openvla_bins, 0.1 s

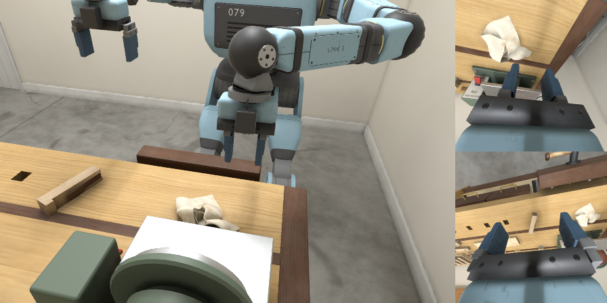R -255 -215 648, -4 82 57, 98 14 -14, 94. L 29 4 539, -6 90 43, 99 11 -9, 42. Camera 1322, 4 -82 -57

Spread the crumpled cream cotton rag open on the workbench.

128 128 128 128 128 128 255 114 138 130 125 127 128 114
